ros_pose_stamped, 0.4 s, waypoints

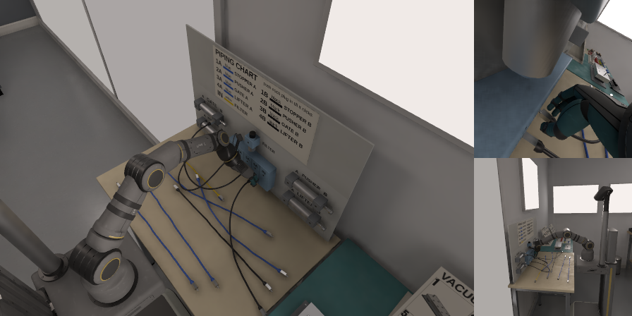R 639 16 74, 31 3 -95, 0 -100 -3, 22, tips 11 22 104, 18 58 105, 3 56 106. Base. Camera 106 -515 1058, 43 49 -75, 76 -65 1
pose: {position: {x: 0.6386, y: 0.0164, z: 0.0742}, orientation: {x: -0.987, y: 0.001, z: -0.157, w: 0.016}}
gripper: {position: 0.0223}
thumb: {thumb_x: 0.0112, thumb_y: 0.0223, thumb_z: 0.1039}
index: {index_x: 0.0178, index_y: 0.0579, index_z: 0.1051}
middle: {middle_x: 0.0025, middle_y: 0.0565, middle_z: 0.1057}
base: {forward: 0.0000, left: 0.0000, turn_left: 0.000}

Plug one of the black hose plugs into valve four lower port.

pose: {position: {x: 0.6387, y: 0.0164, z: 0.0744}, orientation: {x: -0.986, y: 0.001, z: -0.166, w: 0.017}}
gripper: {position: 0.0202}
thumb: {thumb_x: 0.0119, thumb_y: 0.0231, thumb_z: 0.1047}
index: {index_x: 0.0178, index_y: 0.0552, index_z: 0.1052}
middle: {middle_x: 0.0035, middle_y: 0.0562, middle_z: 0.1054}
base: {forward: -0.0001, left: -0.0003, turn_left: 0.000}
